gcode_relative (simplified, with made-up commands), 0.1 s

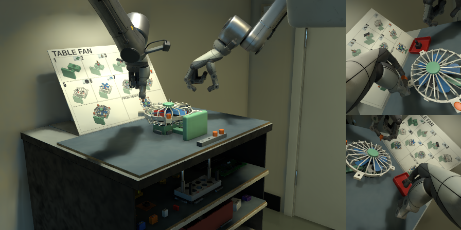R 648 -195 113, 0 1 -100, 79 61 1, 22, tips 15 24 122, 17 78 123, 7 47 80, -11 44 71. L 673 38 120, -1 1 -100, -83 56 1, 2, tips 18 -37 122, 19 -64 123, 7 -47 72, -11 -45 64. Camera -245 675 346, 75 -62 -25, -64 -77 -2

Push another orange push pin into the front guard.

T1 G91 G1 X0.0 Y0.0 Z0.0 A0.0 B0.0 C0.0 S22.6
T2 G91 G1 X1.7 Y0.5 Z-5.1 A0.0 B-0.1 C-1.0 S0.0
